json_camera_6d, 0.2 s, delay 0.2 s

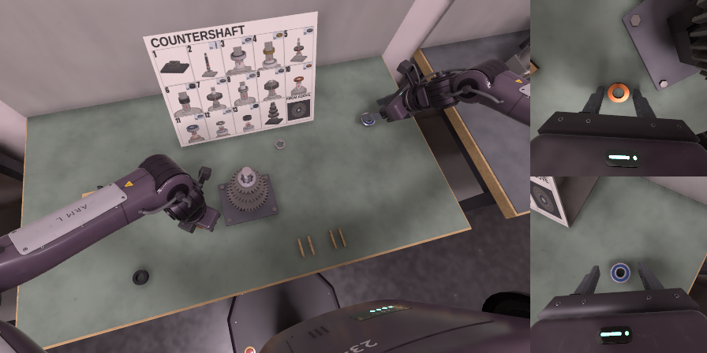R 330 -203 800, -41 -2 91, 68 -67 28, 70. L -171 119 712, -5 35 94, 92 38 -9, 52. Base. Camera 1577, 5 -35 -94
{"right": {"position": [0.330, -0.203, 0.800], "rotation": [-0.607, -0.740, -0.289, 0.684, -0.672, 0.285], "gripper": 0.070}, "left": {"position": [-0.171, 0.119, 0.712], "rotation": [0.386, -0.857, 0.341, 0.921, 0.378, -0.093], "gripper": 0.052}, "base": [0.000, 0.000, 0.000]}

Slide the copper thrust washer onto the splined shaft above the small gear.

{"right": {"position": [0.329, -0.203, 0.800], "rotation": [-0.607, -0.740, -0.289, 0.683, -0.672, 0.285], "gripper": 0.070}, "left": {"position": [-0.171, 0.119, 0.712], "rotation": [0.386, -0.860, 0.335, 0.921, 0.377, -0.093], "gripper": 0.012}, "base": [0.000, 0.000, 0.000]}
